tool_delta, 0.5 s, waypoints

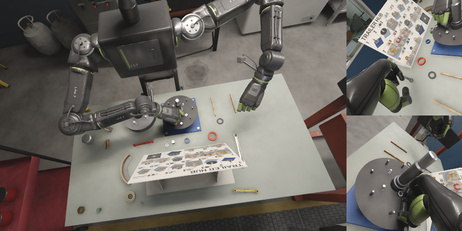R -92 840 353, 1 100 2, 100 -1 -2, 7, tips 17 32 105, 17 65 108, 7 43 74, -10 41 65, -21 39 59. L 230 746 360, 1 100 0, 54 0 84, 8, tips 18 -30 106, 18 -63 108, 7 -43 74, -10 -40 66, -22 -39 60. Base. Camera 1761, -10 91 40, 99 11 0

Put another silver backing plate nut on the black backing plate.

R502501500499500499502t500498501i500500500m500500499r500500501l501500500 L500502500500500500499t500500500i500501500m500500500r500500500l501500499 B500500500
